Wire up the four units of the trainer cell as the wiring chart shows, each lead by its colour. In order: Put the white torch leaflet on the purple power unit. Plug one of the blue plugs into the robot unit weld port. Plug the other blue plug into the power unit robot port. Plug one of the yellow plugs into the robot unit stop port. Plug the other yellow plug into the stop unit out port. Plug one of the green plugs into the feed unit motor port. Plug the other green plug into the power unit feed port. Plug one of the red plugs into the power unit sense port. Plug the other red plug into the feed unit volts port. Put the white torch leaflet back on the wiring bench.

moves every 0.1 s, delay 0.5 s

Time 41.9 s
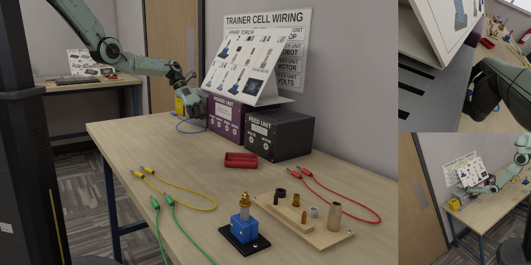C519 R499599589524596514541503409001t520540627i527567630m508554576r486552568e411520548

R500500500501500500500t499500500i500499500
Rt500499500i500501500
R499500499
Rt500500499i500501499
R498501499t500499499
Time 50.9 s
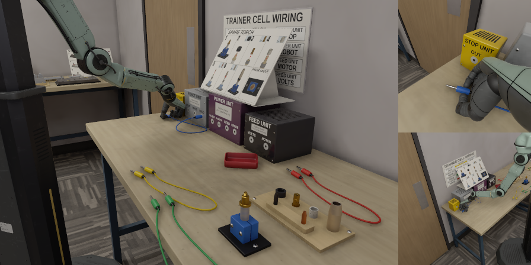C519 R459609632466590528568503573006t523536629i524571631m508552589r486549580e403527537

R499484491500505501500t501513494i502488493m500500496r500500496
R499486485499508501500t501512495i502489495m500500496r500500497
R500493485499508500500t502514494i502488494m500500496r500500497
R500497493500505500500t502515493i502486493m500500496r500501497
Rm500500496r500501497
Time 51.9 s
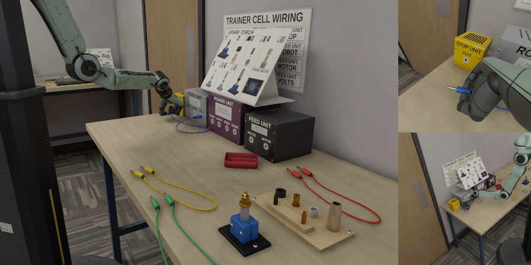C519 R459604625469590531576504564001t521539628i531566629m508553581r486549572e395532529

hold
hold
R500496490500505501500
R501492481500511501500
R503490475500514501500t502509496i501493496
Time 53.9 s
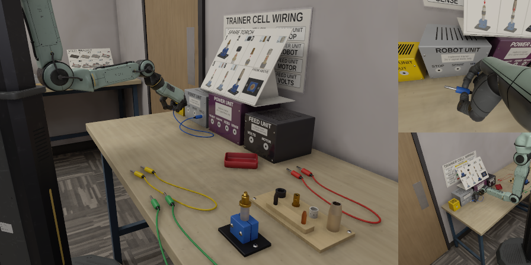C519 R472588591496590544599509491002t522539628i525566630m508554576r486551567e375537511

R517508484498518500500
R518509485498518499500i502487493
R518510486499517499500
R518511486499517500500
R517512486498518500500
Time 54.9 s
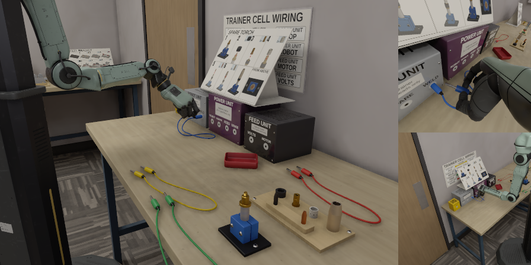C519 R490593571524591533571507430002t524539628i527567631m508554576r486551567e385535518

R507504495499507500500
Rt501512495i502490495
Rt501510496i502492496
R499499500500500500500t501507497i501495497r500501499
hold
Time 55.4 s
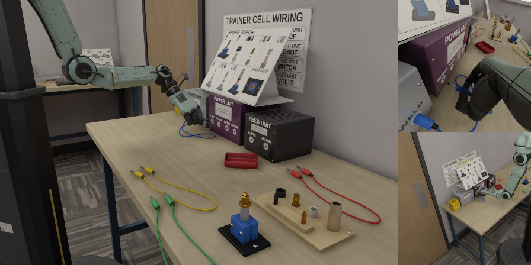C519 R499599563534591522546504411002t525539628i525567630m508554576r486551567e395532526

R502500500500496501500
R504500501499491501500t500507497
R504499501499490501500
R503499501499490502500
R504499501500494501500
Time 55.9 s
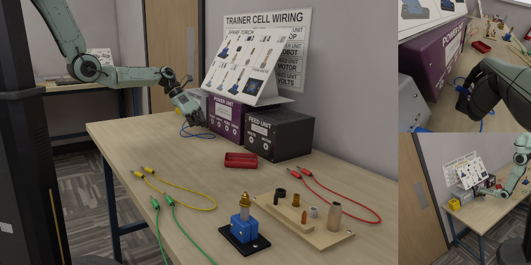C519 R500599562535592520542503409002t525539628i525568631m508554576r486552567e396532527

R505500502
R504500502
hold
hold
hold
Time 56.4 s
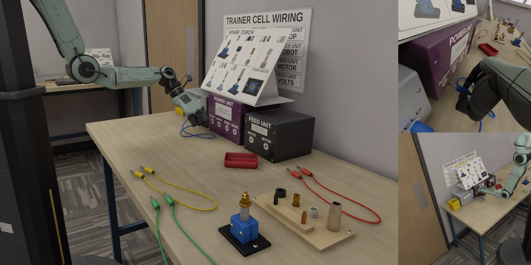C519 R502599563529593523555503417003t525539628i525568631m508554576r486552566e396533525

R502500502
R505500504
R506499505
R506499504
R507499504i501492496r500499501
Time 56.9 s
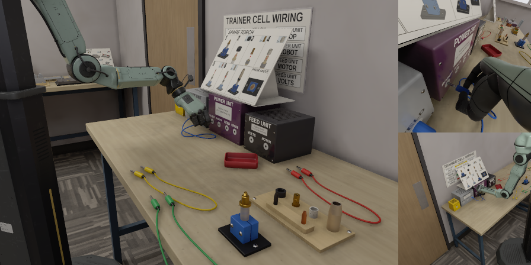C519 R503599564529593524555504417003t525539628i525568631m508554576r486552566e396532525

R508499505t501509496i502491495
R509499506t501511495i502489494
R508500505t501512495i503488494
R509499506t502514494i503487493
R511499506t503515494i503485492
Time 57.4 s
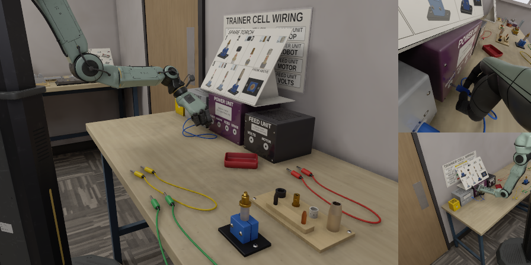C519 R505599565529593523555504417002t524539628i525568630m508554576r486552566e399531527

R512499507i500483490
R512500507t503515494i502484491
R511500507
R510500506
R510500506
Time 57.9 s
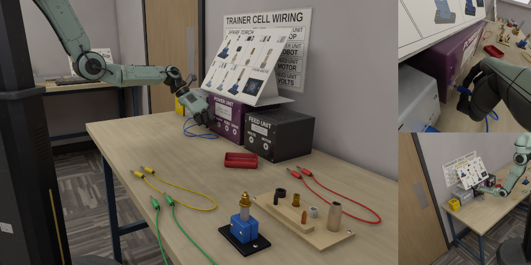C519 R507599566529593523555504417002t522540627i528568631m508554576r486551567e401530529

hold
hold
hold
R502500502t502511495i502488493
R500500500t501504499i501496498
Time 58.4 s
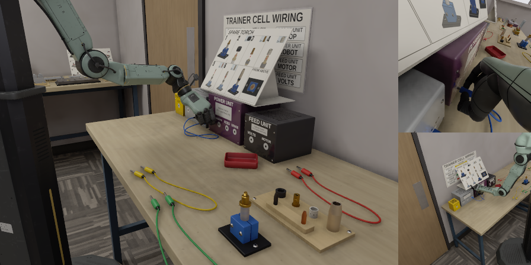C519 R510599568530592524555504416001t521540627i524568631m508554576r486551567e404529530

R500500500500500500500t499500500i500500499
Rt500499500i500501500
R499500500
R497501499t500499500i500501500
R491502496t500497499i500502499
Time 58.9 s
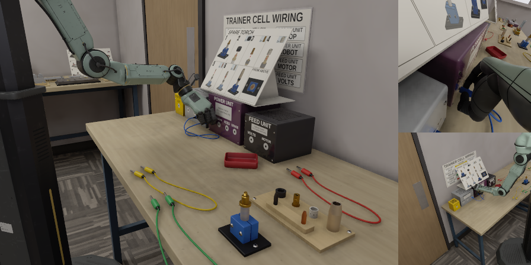C519 R510599568530592524555504417002t522540627i524568631m508554576r486551567e404529530

R486503494t500493502i499508499m500499504r500499503
R486502495t500493501i499509499m500499507r500497507
R490501496t500498501i499506500m500501508r500497508
R495501498t501502500i500501501m500500507r500499507
Rt501503500m500500506r500500505
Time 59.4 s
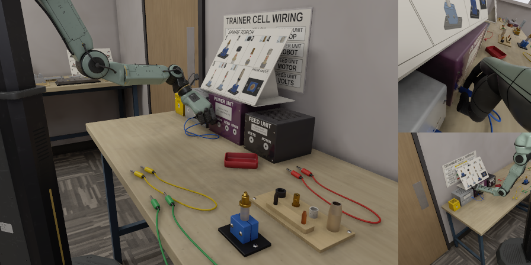C519 R509599568530592524555504416005t522538628i524570631m508554576r486551567e402530529

Rt500503500i500499500m500499505
R500500500t500502500r500500502
Rt500501500i500498500
Rt500503500i500495500
Rt500504500i501495500
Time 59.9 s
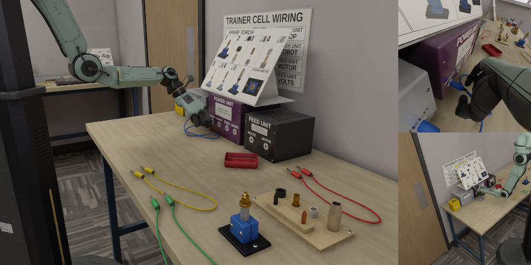C519 R504600565530592524555504416014t522532629i523579630m508553584r486548576e398532526

Ri501495500
Ri501495500
Rt500502500i500495500
Rt500502500i500495500
Rt500503500i500499500
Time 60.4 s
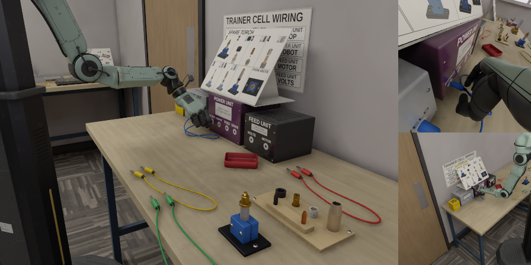C519 R504600565530592524555504416009t522536629i523576631m508552589r486548579e398532526

Rt500504500
Rt500505500
Rt500505500
Rt500505499i500500499
Rt501502498i501496498
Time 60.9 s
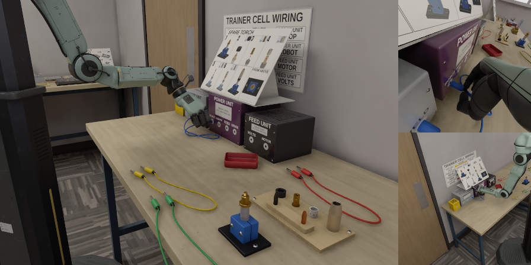C519 R504600565530592524555504416001t522540629i524568631m508552589r486548579e398532526

Rt501506496i501492496m500500497r500500497
Rt502510494i502488494m500500496r500500496
Rt502512493i503487493m500500496
Rt502513493i503487493m500500496r500500497
Rt502515492i503486492m500500496r500500497
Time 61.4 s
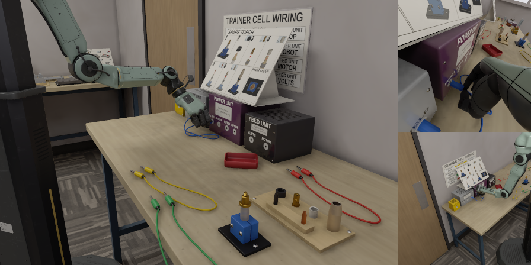C519 R504600565530592524555504416000t522545629i524570631m508552589r486548579e398532526

Ri500485491m500500496r500500497
Rt501515492m500500496r500501497
Ri503486492m500500496r500501497
R502498502m500500497r500501497
R505498504m500501497r500501497
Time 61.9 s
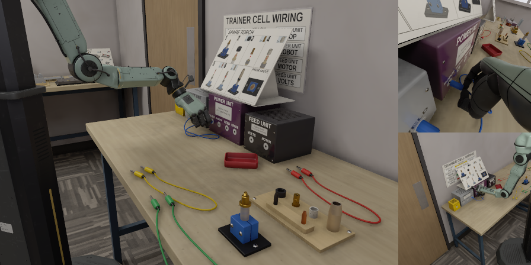C519 R504600565530593523554504416000t524546628i528567630m508553584r486549575e397532526

R507498506t502515492
R509497507500498499500
R510498507r500501499
R511498507500499500500
R512497508
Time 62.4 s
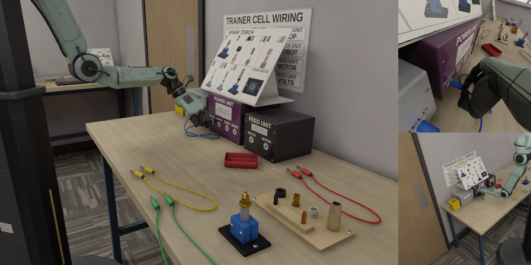C519 R504600565530592524554504416000t523546628i525566630m508553578r486550570e398532526

R512497509
hold
hold
R505498504500499500500
R499498500
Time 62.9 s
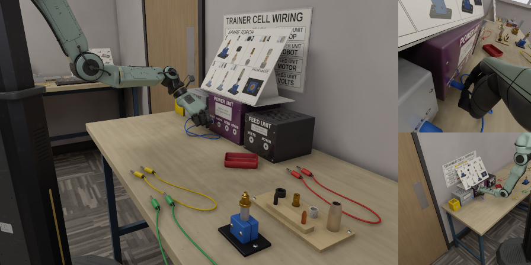C519 R505600566530593523555503416000t522546628i525567629m508554576r486551567e400531528

R499499500
R499499500
R499499500
hold
hold
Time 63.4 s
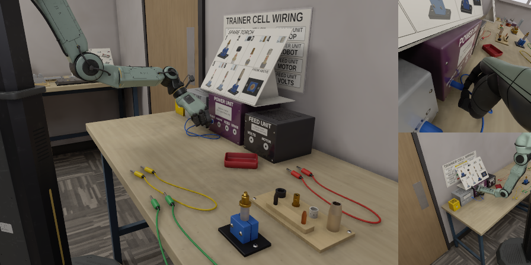C519 R505600566531592524555503416000t522547628i525567630m508554576r486551567e398531527

R500499501t501509495i502491495m500500503r500499503
R501498501t500497499i500503499m500498508r500497507
R501498501500499499500t500488502i499511500m500499508r500498507
Rt499487501i498512500m500500507r500499507
Ri498510501m500500506r500500506
